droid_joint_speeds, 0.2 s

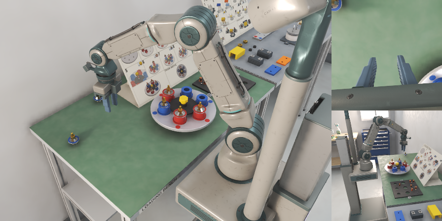R joints -21 24 -4 98 2 59 2, 538 160 145, -2 -1 -100, 25 -97 0, 36. Torso joints 487. Base. Camera -211 710 885, 50 -58 -64, -76 -65 0

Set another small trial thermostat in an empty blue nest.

[-0.35, 0.59, -0.05, -0.78, 0.07, 0.19, 0.30, 0.68, 0.002, 0.000, 0.000, 0.00]
